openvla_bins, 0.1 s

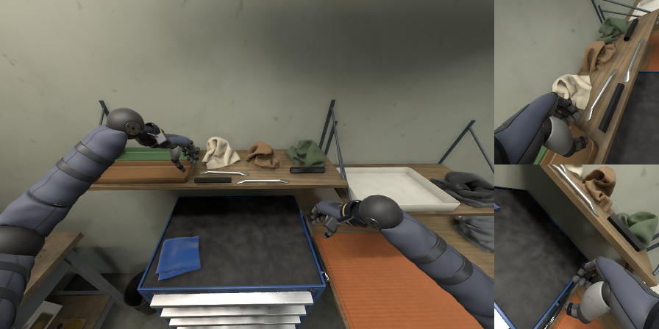R 243 210 547, 1 82 57, -29 -54 79, 37, tips 15 21 124, 21 73 126, 4 73 125, -13 73 122, -28 75 109. L -205 0 574, 6 77 64, -54 56 -62, 31, tips 15 -24 125, 21 -70 125, 4 -70 125, -13 -71 121, -27 -72 109. Base. Head 0 34. Camera 1670, 0 -83 -56

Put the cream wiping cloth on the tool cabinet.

128 128 128 128 128 128 99 128 128 128 128 128 128 128 128 128 128 128 128 128 128 128 136 123 138 125 129 130 83 128 128 128 128 128 128 128 128 128 128 128 128 128 128 128 128 128 128 128 128
